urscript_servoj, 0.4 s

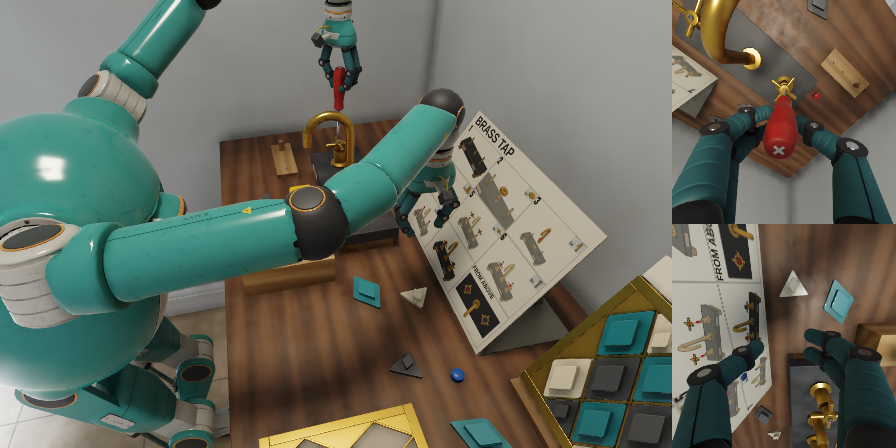R joints 112 33 -69 50 90 -97 -139, 633 -77 149, 0 0 -100, -100 -1 0, 44, tips 0 -31 146, 12 30 147, -12 30 147. L joints 143 71 -112 74 -58 93 152, 554 309 285, 0 0 -100, -58 81 0, 19, tips 0 18 145, 12 -19 146, -12 -17 147. Torso joints 426. Base. Camera 342 -656 692, 15 74 -65, 98 -21 -2
servoj([1.9613, 0.5680, -1.2043, 0.8716, 1.5728, -1.7008, -2.4212]) # right
rq_move(165) # right
set_thumb([0.000, -0.031, 0.146]) # right
set_index([0.012, 0.030, 0.147]) # right
set_middle([-0.012, 0.030, 0.147]) # right
servoj([2.4925, 1.2382, -1.9592, 1.2989, -1.0180, 1.6246, 2.6463]) # left
rq_move(216) # left
set_thumb([0.000, 0.018, 0.145]) # left
set_index([0.012, -0.019, 0.146]) # left
set_middle([-0.012, -0.017, 0.147]) # left
set_torso([0.426])
set_base([0.000, 0.000, 0.0000])

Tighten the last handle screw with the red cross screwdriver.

rq_move(167) # right
servoj([2.4907, 1.2302, -1.9569, 1.2850, -1.0165, 1.6291, 2.6411]) # left
rq_move(247) # left
set_thumb([0.000, 0.009, 0.142]) # left
set_index([0.012, -0.007, 0.142]) # left
set_middle([-0.012, -0.014, 0.146]) # left
set_base([0.000, 0.000, 0.0006])
